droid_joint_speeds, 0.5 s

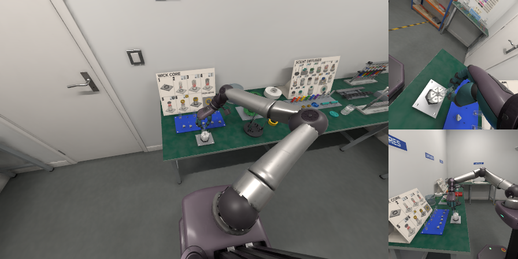R joints 56 67 77 90 -29 67 -76, 508 9 907, -5 -1 -100, -7 100 -1, 10, tips 16 33 124, 24 57 126, 6 60 126, -10 41 60, -21 40 55. Torso joints 637. Base. Head -9 52. Camera 17 141 1516, 61 -9 -79, -15 -99 0

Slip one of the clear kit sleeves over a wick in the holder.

[0.00, 0.01, -0.01, -0.01, 0.00, 0.00, -0.01, 1.00, 0.000, 0.000, 0.000, 0.000, 0.000, 0.000, 0.000, 0.000, 0.000, 0.000, 0.000, 0.000, 0.000, 0.000, 0.000, 0.000, 0.000, 0.000, 0.000, 0.00, 0.00]
